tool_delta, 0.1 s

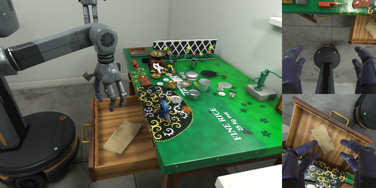R -127 449 637, 0 100 0, -64 0 77, 67, tips 22 -43 176, 22 44 176, -22 43 176, -22 -44 176. L -265 248 1061, 0 100 0, 20 0 -98, 151, tips 22 88 176, 22 -88 176, -22 -88 176, -22 88 176. Camera 1268, 0 54 84, 100 0 0

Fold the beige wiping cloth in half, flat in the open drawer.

R484503522500500490478t500512500i500488500m500488500r500512500 L500500500
